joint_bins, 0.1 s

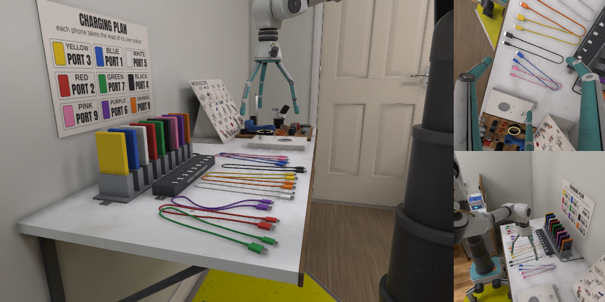R joints 50 81 -81 130 63 -72 60, 382 -376 178, 1 -2 -100, 99 -11 2, 175, tips 0 -96 200, 83 48 200, -83 48 200. Torso joints 520. Base. Camera 214 562 286, 30 -92 -25, -95 -30 -2

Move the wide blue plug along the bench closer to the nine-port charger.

125 128 127 128 125 132 138 255 128 128 128 128 128 128 128 128 128 128 128 128 128
